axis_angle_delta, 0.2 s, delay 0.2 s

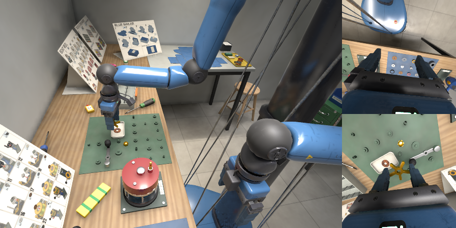R 476 -233 111, 1 -1 -100, 30 95 -1, 54. L 159 202 192, 0 0 -100, 0 100 0, 94. Base. Camera 407 399 645, -22 -76 -61, -97 21 9

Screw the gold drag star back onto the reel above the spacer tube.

right position: -4.1 8.7 2.7; rotation: 0.02 0.02 1.00 23.7; gripper: 4.4
left position: 0.0 0.0 0.0
